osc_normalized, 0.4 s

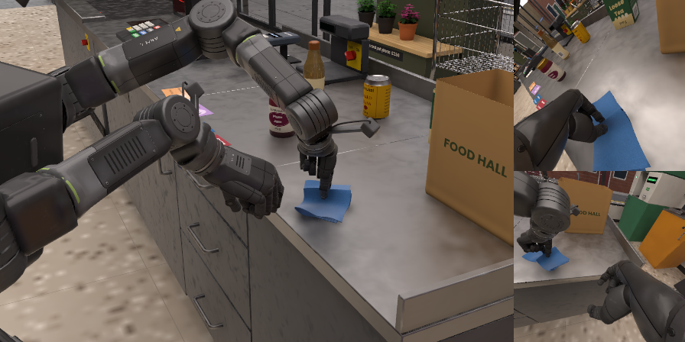R 511 79 117, -11 41 -91, 97 25 0, 27, tips 15 18 125, 15 76 125, 6 44 74, -10 40 66, -21 39 59. L 557 348 26, 0 0 -100, 14 -99 0, 0, tips 15 -36 125, 17 -52 126, 7 -43 72, -10 -41 64, -21 -39 57. Camera 828 -712 568, -33 85 -42, 93 36 -2

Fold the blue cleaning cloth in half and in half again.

[0.000, 0.000, 0.000, 0.000, 0.000, 0.000, 0.43, 0.000, 0.000, 0.000, 0.000, 0.000, 0.000, 0.000, 0.000, 0.000, 0.000, 0.000, 0.000, 0.000, 0.000, 0.000, -0.002, -0.002, 0.214, -0.127, -0.017, 0.000, 1.00, 0.000, 0.000, 0.000, 0.000, 0.000, 0.000, 0.000, -0.001, -0.025, 0.000, 0.000, -0.025, -0.002, 0.001, -0.010]
